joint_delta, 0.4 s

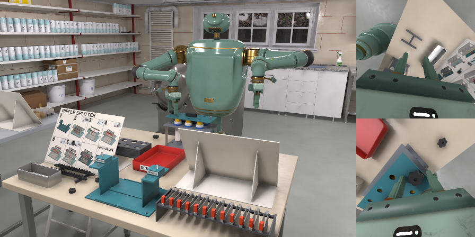R joints 65 46 -83 127 -149 110 77, 326 -165 207, 1 1 -100, -55 -83 -1, 55. L joints 100 74 -104 126 121 -102 11, 342 324 299, 0 0 -100, 96 30 0, 40. Torso joints 504. Base. Camera 1939 570 663, -88 -38 -27, -40 92 1

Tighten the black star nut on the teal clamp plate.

R547506449501541449255500
